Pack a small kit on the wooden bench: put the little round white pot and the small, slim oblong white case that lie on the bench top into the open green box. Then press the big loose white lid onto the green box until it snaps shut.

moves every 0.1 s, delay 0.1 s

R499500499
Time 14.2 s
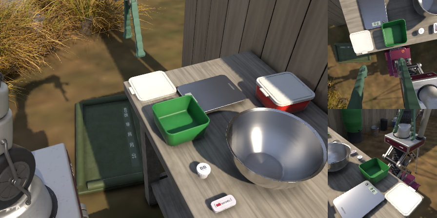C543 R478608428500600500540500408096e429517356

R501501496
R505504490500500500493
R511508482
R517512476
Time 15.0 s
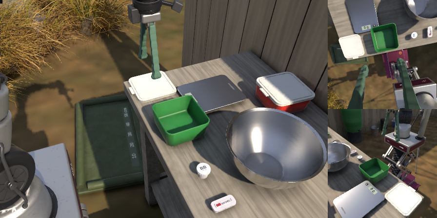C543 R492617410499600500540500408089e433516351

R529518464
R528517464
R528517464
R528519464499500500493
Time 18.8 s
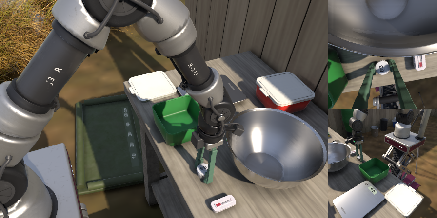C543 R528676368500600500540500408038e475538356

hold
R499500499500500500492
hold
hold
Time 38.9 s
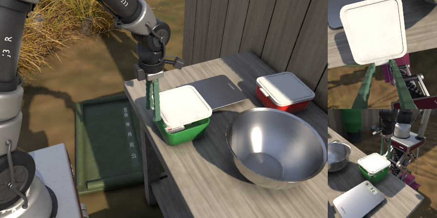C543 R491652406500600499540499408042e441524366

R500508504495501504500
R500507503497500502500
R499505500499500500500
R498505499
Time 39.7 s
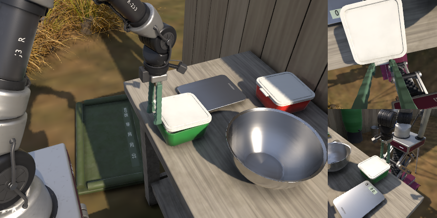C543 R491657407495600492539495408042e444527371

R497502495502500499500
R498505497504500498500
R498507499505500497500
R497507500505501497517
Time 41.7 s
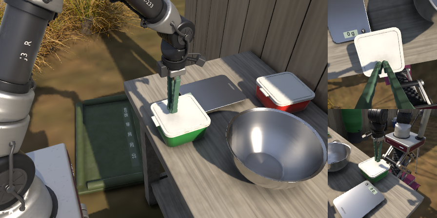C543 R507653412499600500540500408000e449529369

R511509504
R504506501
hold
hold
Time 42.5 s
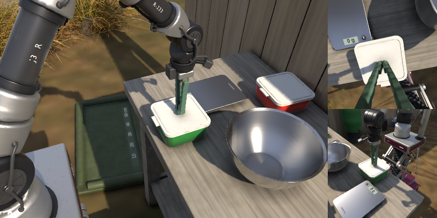C543 R512657414500600500540500408000e454533373

R499503500
R499504500
R498504500
R498505500
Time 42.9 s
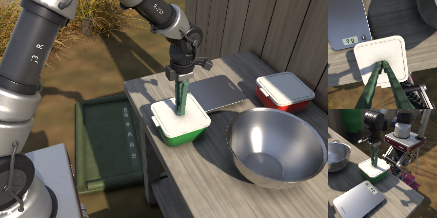C543 R512658414501600500540500408000e454534374

R498507500
R498509500
R498511500
R498512500
R498514500
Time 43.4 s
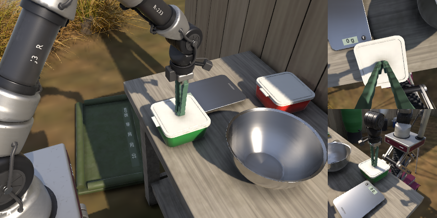C543 R512658414501600500540500408000e455534374

R498517500
R499500500
hold
hold
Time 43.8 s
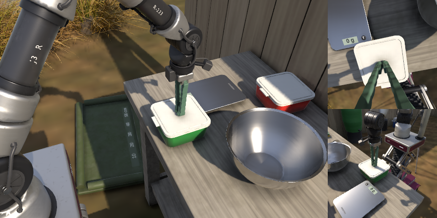C543 R512658414501600500540500408000e455534374

hold
R498501499
R498501499
R497498499
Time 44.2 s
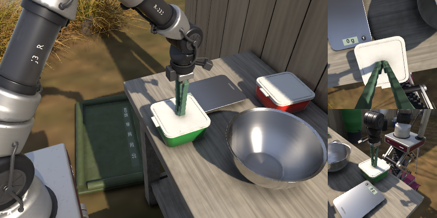C543 R512658414501600500540500408000e455534374

R497492498
R497482499500500500522
R496472498
R494466497500500500540
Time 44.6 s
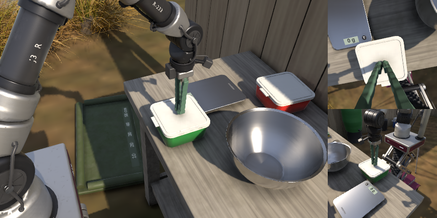C543 R512653414500600500540500408018e452531371

R489461495500500500537
R485461493499500500540
R483468493499500500522
R485476495500500500521
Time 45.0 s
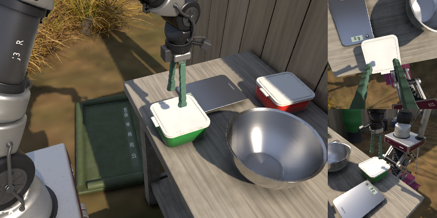C543 R507638412501600500540500408081e444523363

R488483496
R491489497
hold
hold
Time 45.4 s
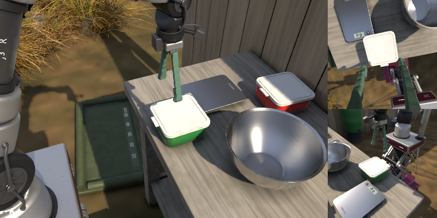C543 R503631410501600500540500408096e440521360

hold
hold
hold
hold
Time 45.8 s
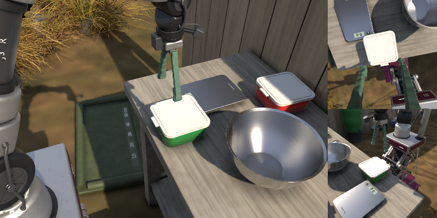C543 R503631410501600500540500408096e440521360

hold
hold
hold
hold
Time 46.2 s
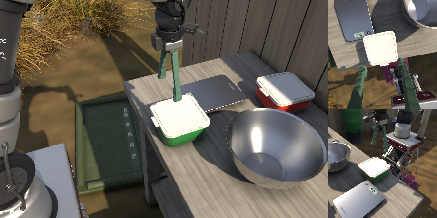C543 R503631410501600500540500408096e440521360

hold
hold
hold
hold
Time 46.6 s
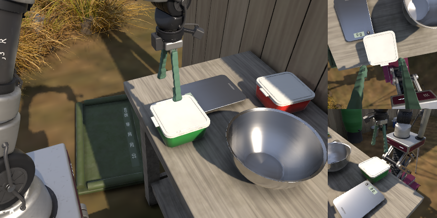C543 R503631410501600500540500408096e440521360

done
